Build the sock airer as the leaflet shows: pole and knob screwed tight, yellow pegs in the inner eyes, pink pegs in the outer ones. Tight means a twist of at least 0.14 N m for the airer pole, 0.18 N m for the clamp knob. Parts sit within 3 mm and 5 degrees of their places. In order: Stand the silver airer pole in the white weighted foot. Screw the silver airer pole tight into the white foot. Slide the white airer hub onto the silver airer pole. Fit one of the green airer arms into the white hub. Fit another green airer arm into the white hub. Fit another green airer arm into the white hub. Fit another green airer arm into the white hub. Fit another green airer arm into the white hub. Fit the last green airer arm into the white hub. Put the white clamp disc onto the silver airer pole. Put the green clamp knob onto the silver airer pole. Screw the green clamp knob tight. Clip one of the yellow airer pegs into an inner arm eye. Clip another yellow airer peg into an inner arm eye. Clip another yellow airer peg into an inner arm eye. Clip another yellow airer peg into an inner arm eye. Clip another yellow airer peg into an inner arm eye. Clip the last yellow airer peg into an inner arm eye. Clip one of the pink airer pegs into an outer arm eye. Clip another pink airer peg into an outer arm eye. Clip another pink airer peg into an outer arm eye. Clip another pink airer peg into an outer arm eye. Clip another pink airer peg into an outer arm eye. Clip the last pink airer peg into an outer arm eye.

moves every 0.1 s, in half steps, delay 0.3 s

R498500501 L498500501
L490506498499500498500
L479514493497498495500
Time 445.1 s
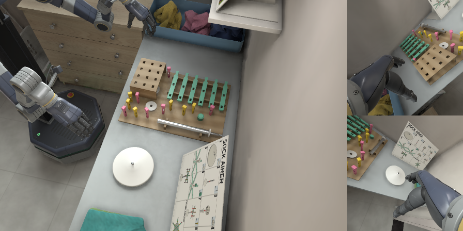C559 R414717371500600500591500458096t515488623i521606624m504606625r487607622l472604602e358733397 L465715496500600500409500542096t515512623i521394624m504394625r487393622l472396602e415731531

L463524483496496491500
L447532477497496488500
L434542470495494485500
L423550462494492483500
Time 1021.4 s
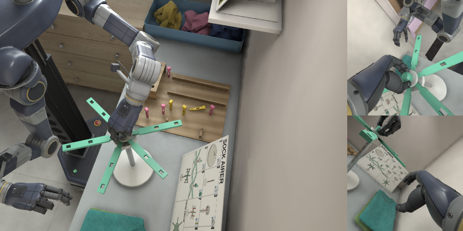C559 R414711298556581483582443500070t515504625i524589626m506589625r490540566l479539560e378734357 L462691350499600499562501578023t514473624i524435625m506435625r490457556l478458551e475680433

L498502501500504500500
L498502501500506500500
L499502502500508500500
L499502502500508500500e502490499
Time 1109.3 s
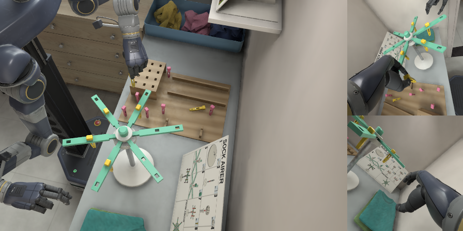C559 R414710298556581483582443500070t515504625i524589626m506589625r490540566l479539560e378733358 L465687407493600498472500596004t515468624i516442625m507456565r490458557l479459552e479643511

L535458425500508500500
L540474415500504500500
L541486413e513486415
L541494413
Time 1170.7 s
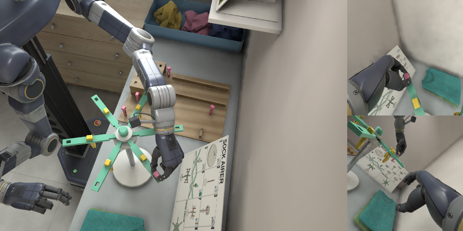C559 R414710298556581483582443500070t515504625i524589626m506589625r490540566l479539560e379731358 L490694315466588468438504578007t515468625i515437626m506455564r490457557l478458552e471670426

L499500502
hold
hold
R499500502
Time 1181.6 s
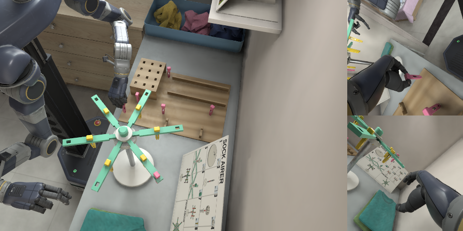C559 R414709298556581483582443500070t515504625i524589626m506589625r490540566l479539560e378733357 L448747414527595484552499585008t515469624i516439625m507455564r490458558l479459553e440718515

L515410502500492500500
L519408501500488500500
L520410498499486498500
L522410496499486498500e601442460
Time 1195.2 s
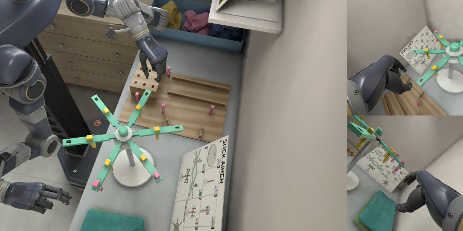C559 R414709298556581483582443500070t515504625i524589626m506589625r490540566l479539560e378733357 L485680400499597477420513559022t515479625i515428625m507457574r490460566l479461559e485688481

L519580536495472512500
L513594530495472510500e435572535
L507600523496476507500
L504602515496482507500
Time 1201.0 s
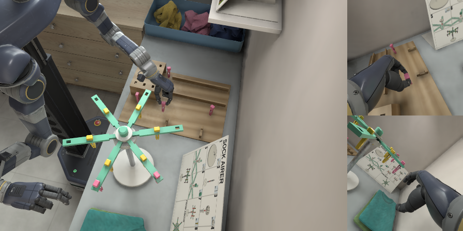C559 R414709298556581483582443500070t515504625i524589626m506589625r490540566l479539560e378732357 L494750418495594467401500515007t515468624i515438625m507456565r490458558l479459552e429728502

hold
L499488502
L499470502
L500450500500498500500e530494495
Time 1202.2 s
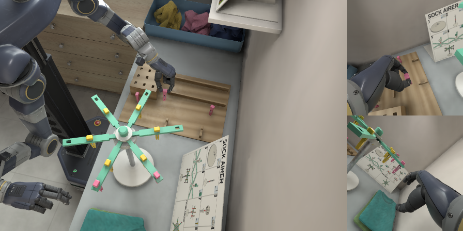C559 R414709298556581483582443500070t515504625i524589626m506589625r490540566l479539560e378732358 L496721416497594466400501510007t515468624i515438625m507456565r490458558l479459552e453720497

L520414455499486498500
L518416447499488498500
L514424440499488498500
L513430436499488498500
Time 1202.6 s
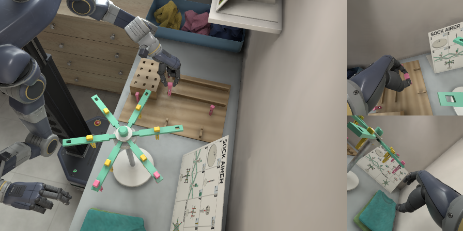C559 R414709298556581483582443500070t515504625i524589626m506589625r490540566l479539560e379732358 L501701408502594466400502500007t515468624i515438625m507456565r490458558l479459552e474705484

L513434432499490498500e522426425
L512442426499492498500
L508450421499492496500
L506468413499492496500
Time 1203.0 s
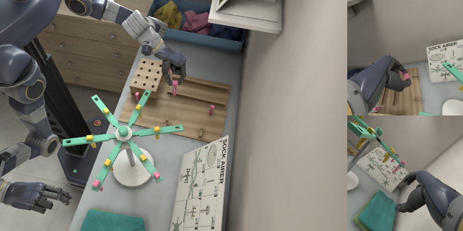C559 R414709298556581483582443500070t515504625i524589626m506589625r490540566l479539560e378732358 L505683395506594466401503490007t515468624i515438625m507456565r490458558l479459552e484689466

L502486408
L498506415e480472439
L497520426
L497524447
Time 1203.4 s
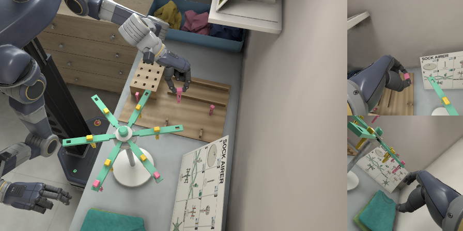C559 R414709298556581483582443500070t515504625i524589626m506589625r490540566l479539560e378732357 L507672377509594467401504484007t515468624i515438625m507456565r490458558l479459552e484675449

L497522468
L498514486
L498506499
hold
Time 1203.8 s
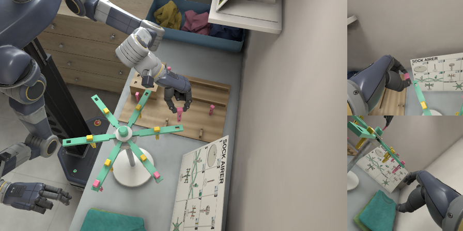C559 R414709298556581483582443500070t515504625i524589626m506589625r490540566l479539560e378733357 L507674360510594467401504483007t515468624i515438625m507456565r490458558l479459552e480671438

hold
hold
hold
hold
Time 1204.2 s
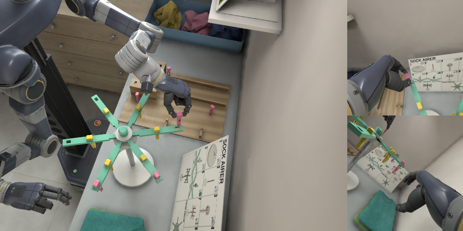C559 R414709298556581483582443500070t515504625i524589626m506589625r490540566l479539560e378733357 L507676358510594467401505483007t515468624i515438625m507456565r490458558l479459552e479672437

hold
hold
L496506501
L496508499
L495510497
L496512499500498500500
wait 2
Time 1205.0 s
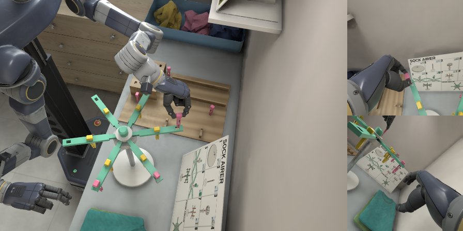C559 R414709298556581483582443500070t515504625i524589626m506589625r490540566l479539560e378733357 L506677358510594467401505484007t515468624i515438625m507456565r490458558l479459552e479672437

hold
L496502501
L496504501
L496506501
L499506502
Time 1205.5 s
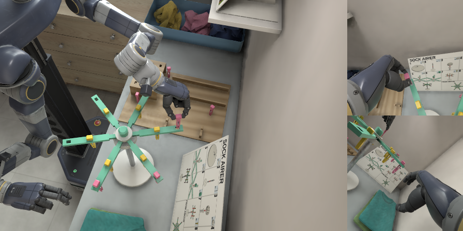C559 R414709298556581483582443500070t515504625i524589626m506589625r490540566l479539560e378733357 L506678357510594467402505483007t515468624i515438625m507456565r490458558l479459552e479673436

L499506502
L499508502
L499510502
L499512502
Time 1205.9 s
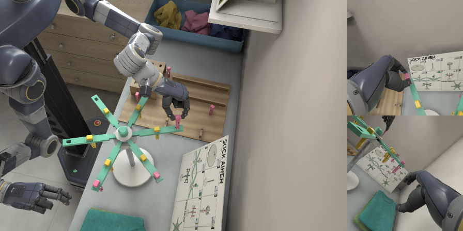C559 R414709298556581483582443500070t515504625i524589626m506589625r490540566l479539560e378733357 L506679357510594467402505483007t515468624i515438625m507456565r490458558l479459552e479673436

L499514502
L499514502
L499512502
L499512502
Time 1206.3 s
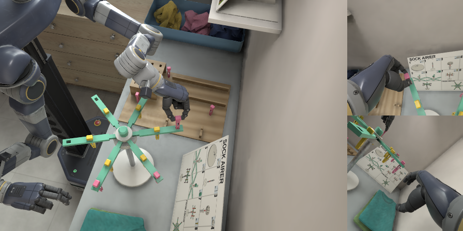C559 R414709298556581483582443500070t515504625i524589626m506589625r490540566l479539560e378733357 L506681357510594467402505483007t515468624i515438625m507456565r490458558l479459552e479674437

L499512502
L499514502
L499514502
L498514501
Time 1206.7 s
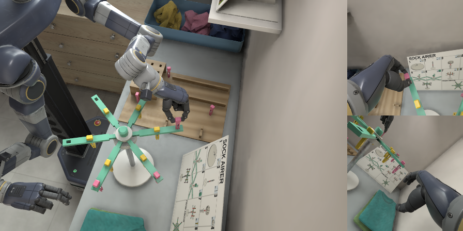C559 R414709298556581483582443500070t515504625i524589626m506589625r490540566l479539560e378733357 L506683357510594467402505483007t515468624i515438625m507456565r490458558l479459552e478676437

L498512501
L498512501e502500506
L499514502
L499514502
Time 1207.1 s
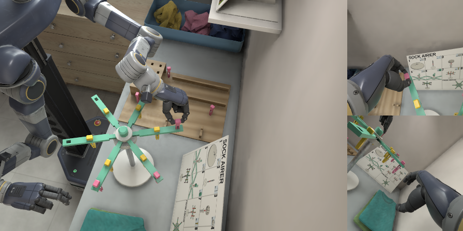C559 R414709298556581483582443500070t515504625i524589626m506589625r490540566l479539560e378733357 L506686357510594467402505483007t515468624i515438625m507456565r490458558l479459552e478678438

L499516502
L499514502
L499514502
L499512502
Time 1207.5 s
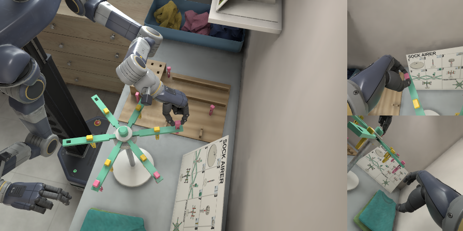C559 R414709298556581483582443500070t515504625i524589626m506589625r490540566l479539560e379732358 L506688357510594467402505483007t515468624i515438625m507456565r490458558l479459552e478679438

L499512502
L499514502t502493499
L499514502
L498512501
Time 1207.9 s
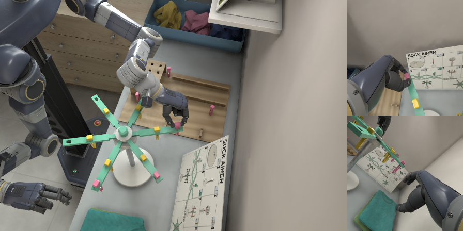C559 R414709298556581483582443500070t515504625i524589626m506589625r490540566l479539560e379732358 L506691357510594467402505483007t515468624i515438625m507456565r490458558l479459552e478680439

L498510501
L496510501
L497510503
L499508502
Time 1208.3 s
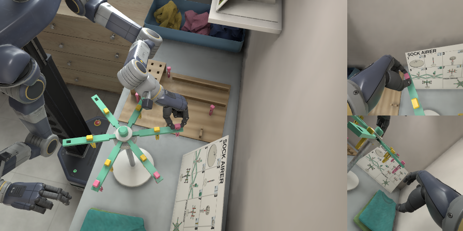C559 R414709298556581483582443500070t515504625i524589626m506589625r490540566l479539560e379732358 L506693357510594467402504483007t516468625i515438625m507456565r490458558l479459552e478682439

L499500502
hold
Lt499493498
hold
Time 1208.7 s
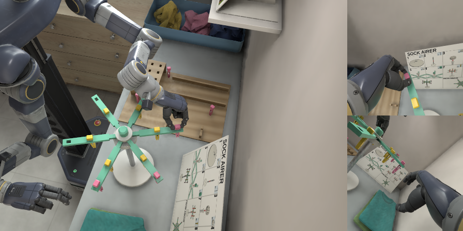C559 R414709298556581483582443500070t515504625i524589626m506589625r490540566l479539560e379732358 L506694357510594467402505483007t517468625i515438625m507456565r490458558l479459552e478683440

R499500502
hold
L499502502500502500500
L499502502500506500500
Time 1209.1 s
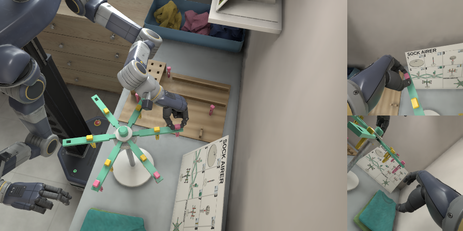C559 R414709298556581483582443500070t515504625i524589626m506589625r490540566l479539560e379732358 L506694357510594467402504483007t516468625i515438625m507456565r490458558l479459552e478682440

L499502502500508500500
hold
hold
Lt500495499i501505499
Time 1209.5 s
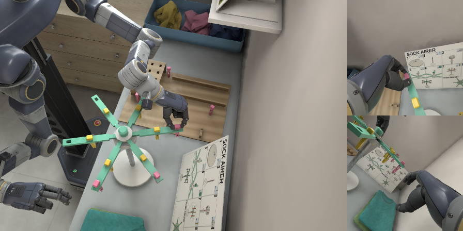C559 R414709298556581483582443500070t515504625i524589626m506589625r490540566l479539560e378732358 L506694357509594467401505485007t516468625i515438625m507456565r490458558l479459552e478683440

Lt500499500i500501500
Lt500501500i500499500
Lt500503500i500498500
Lt500504500i500497500
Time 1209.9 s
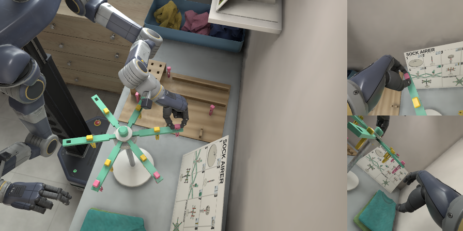C559 R414709298556581483582443500070t515504625i524589626m506589625r490540566l479539560e378732358 L506694357509594467401504487007t516468625i515437626m507456565r490458558l479459552e478683441

Lt500507500i500495500m500500501r500500501l500500501
Lt500508500i500495500m500501505r500501504l500501504
Lm500500506r500501505l500502505
Lt499505499m500500506r500501505l500502505
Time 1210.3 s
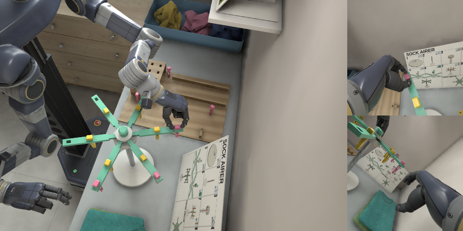C559 R414709298556581483582443500070t515504625i524589626m506589625r490540566l479539560e378732358 L506694357509594467401504487012t516471625i515434626m507456565r490458558l479459552e478683441

Lm499500505r500501504
Lm499500502r500501503l500500502
Lt500498500m500500502
Lr500500501
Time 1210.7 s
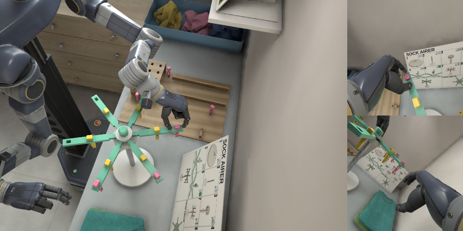C559 R414709298556581483582443500070t515504625i524589626m506589625r490540566l479539560e378732358 L506694357509594467401504487021t515478624i515430626m507456571r490459563l479461558e478683441

hold
Lt500498500
L499498504t500501500i500499499
L498486509500502500500
L499472517500506500500i500499500
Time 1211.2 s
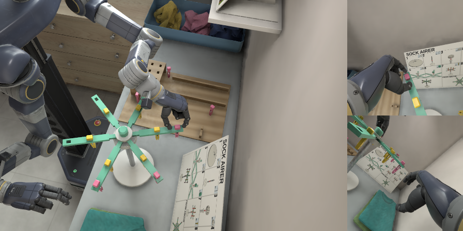C559 R414709298556581483582443500070t515504625i524589626m506589625r490540566l479539560e378732358 L506694357509594467401504487019t515477624i515430626m507456574r490460566l479461559e478683441

L497460532500510500500
L494458552500516500500
L495472574500524500500
L493488592501528502500e521524588
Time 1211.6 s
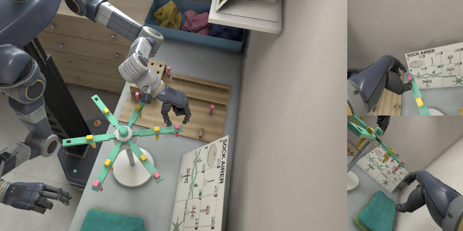C559 R414709298556581483582443500070t515504625i524589626m506589625r490540566l479539560e378732358 L506689359508594467401504490021t515478624i515429625m507456574r490460566l479461559e479682442

R499502502 L493496596501530502500
L493500596501532502500
L493506596501534502500
L491512592501534502500
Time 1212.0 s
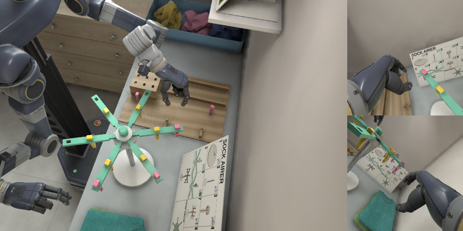C559 R414709298556581483582443500070t515504625i524589626m506589625r490540566l479539560e379732358 L504683376501594466400504508021t515478624i515429625m507456574r490460566l479461559e483684455

L492518588502534501500e481538585
L493522583502534501500
L494526579501532502500
L495528574501532502500
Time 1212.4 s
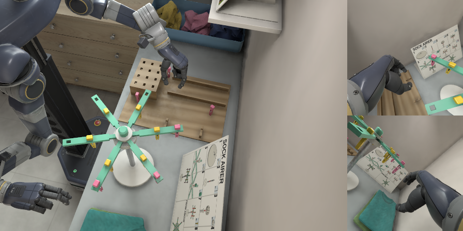C559 R414709298556581483582443500070t515504625i524589626m506589625r490540566l479539560e379732358 L502685396492594467406503533021t515478624i515429625m507456574r490460566l479461559e482693475

L496530572501534502500
L496532572501534502500
L496534572500532500500
L498534573502532499500
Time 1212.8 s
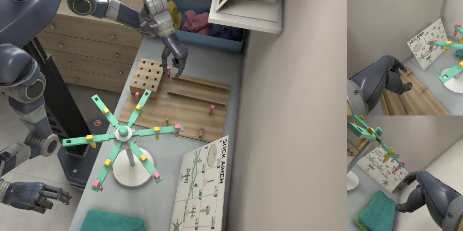C559 R414709298556581483582443500070t515504625i524589626m506589625r490540566l479539560e379732358 L501690414483594471417502555021t515478624i515429625m507456574r490460566l479461559e475702490

L499536575502534501500e468516539
L499540575501534502500
L498544573501532502500e468512534
L498548571502532499500e466498549
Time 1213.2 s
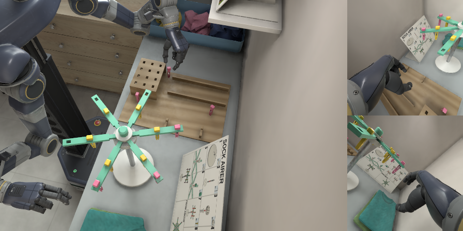C559 R414709298556581483582443500070t515504625i524589626m506589625r490540566l479539560e379732358 L500697430476594476433502574021t515478624i515429625m507456574r490460566l479461559e466709499

L496558572502528499500e462494555
L498566571502524501500
L499570567501522502500e462504534
L502570564500520500500e466500533
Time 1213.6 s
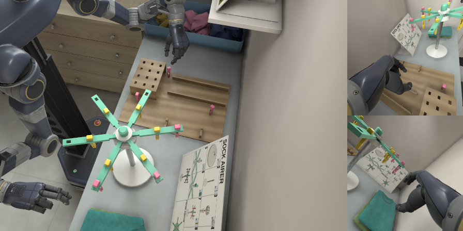C559 R414709298556581483582443500070t515504625i524589626m506589625r490540566l479539560e378732357 L500707446471594483453501588021t515478624i515429625m507456574r490460566l479461559e458711508

L504574563502518499500
L501578560502518499500
L501580554500516500500
L501582546500514500500e482508501
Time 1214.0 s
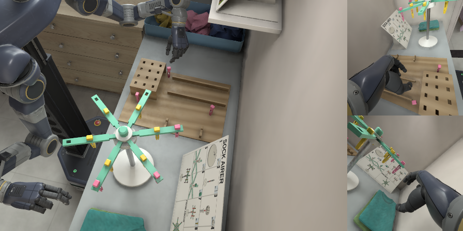C559 R414709298556581483582443500070t515504625i524589626m506589625r490540566l479539560e378732357 L500722461468594488467501594021t515478624i515429625m507456574r490460566l479461559e450712516

L501578533502510499500
L500570521502506499500
L500556515
L500538508502502499500
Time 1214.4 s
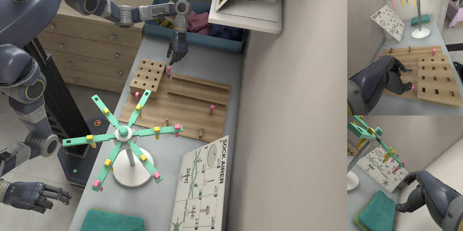C559 R414709298556581483582443500070t515504625i524589626m506589625r490540566l479539560e378732357 L501739472466594492478501598021t515478624i515429625m507456574r490460566l479461559e445714517

L499520504
hold
hold
hold
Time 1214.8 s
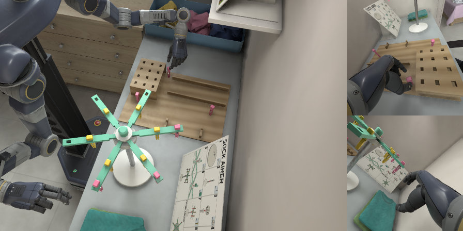C559 R414709298556581483582443500070t515504625i524589626m506589625r490540566l479539560e378732357 L501749475466594493481500598021t515478624i515429625m507456574r490460566l479461559e443716515

hold
hold
L499502498
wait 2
L498506499t500499500i500502500
L496510499498500499500t500498500
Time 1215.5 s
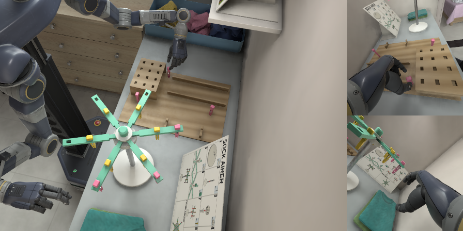C559 R414709298556581483582443500070t515504625i524589626m506589625r490540566l479539560e378732357 L501749475466594494481500598021t515478624i515429625m507456574r490460566l479461559e443716515

L496514501t500494499i500506499m500500498r500500498l500500499
L498516501t499500500i500501500m500500501r500500501l500500501
L498520499t500496499i500504499m500500499r500500499l501500500
L498524499t500500501i500500501m500500501r500500501l500500501
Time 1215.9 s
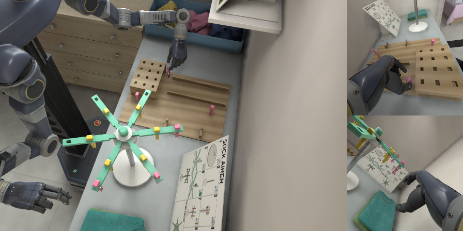C559 R414709298556581483582443500070t515504625i524589626m506589625r490540566l479539560e378732357 L501750474466594493481500598020t515477624i516430625m507456574r490460566l479461559e442717515

L498522501t500498500i500502500
L498516501t500495500i500506499m500500498r500499498l500500498
L500510500t500500501i500499500m500500501r500500501l500501500
L500506500t500501500r500500501l500500501
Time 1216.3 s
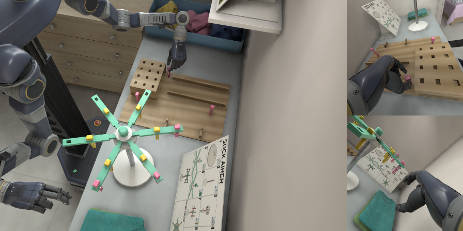C559 R414709298556581483582443500070t515504625i524589626m506589625r490540566l479539560e378732357 L500754474466594493481501598014t515474624i516433625m507456573r490460565l479461559e441718514

Lt500503500l500500501
Li499499500
Lt500496500i500504500
Li500505500
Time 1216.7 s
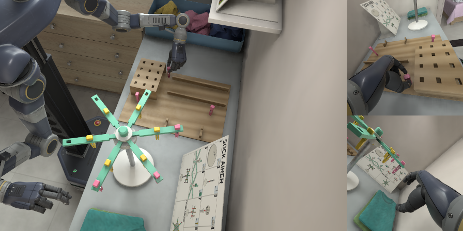C559 R414709298556581483582443500070t515504625i524589626m506589625r490540566l479539560e378732357 L500756474466594493481501598013t515473625i516434625m507456574r490460566l479461559e441718514

Li500505500
Lt500496500i500505500
Li501505500
Lt500496500i501506500
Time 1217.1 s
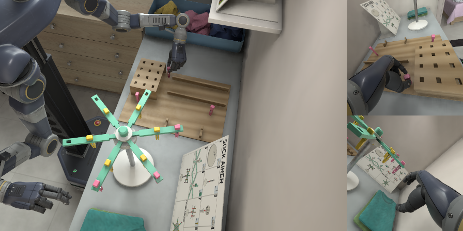C559 R414709298556581483582443500070t515504625i524589626m506589625r490540566l479539560e378732357 L500756474466594493481501598009t515470624i516436626m507456574r490460566l479461560e441718514

Lt500498500
Lt500496499i500504498m500500499r500500499
Lt501493498i501507497m500500497r500500497l500500497
Ll501500497
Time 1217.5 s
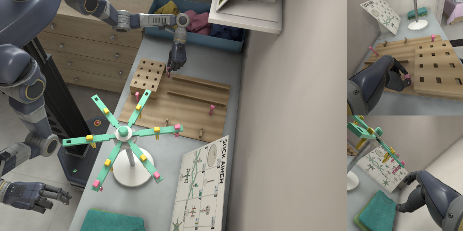C559 R414709298556581483582443500070t515504625i524589626m506589625r490540566l479539560e378732357 L500756474467594493481501598005t515468625i516441626m507456574r490460566l479461560e441718514

Lt500492498i501508498m500500497r500500497
Lm500500497r500500497l501499498
Lm500500497l500500498
L498502501t501492498m500500497r500500497l500500498
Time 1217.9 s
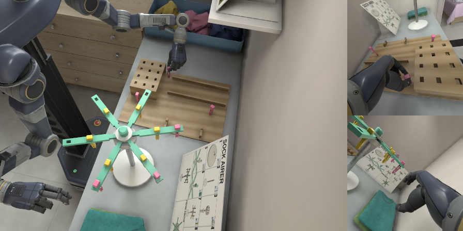C559 R414709298556581483582443500070t515504625i524589626m506589625r490540566l479539560e378732357 L500756474466594493481501598004t515467624i516442625m507456572r490460563l479461557e441718514

L498496501m500500497l500500498
L498490501
L498482501i501507498m500500497r500499498l500499499e503490510
L498476501
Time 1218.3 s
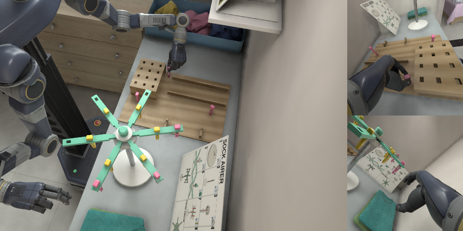C559 R414709298556581483582443500070t515504625i524589626m506589625r490540566l479539560e378732357 L500756474466594493481501598004t515468624i516442626m507456568r490460560l479461554e441718514

L499476502
L498480501r500499499l500499499
L498490501
hold
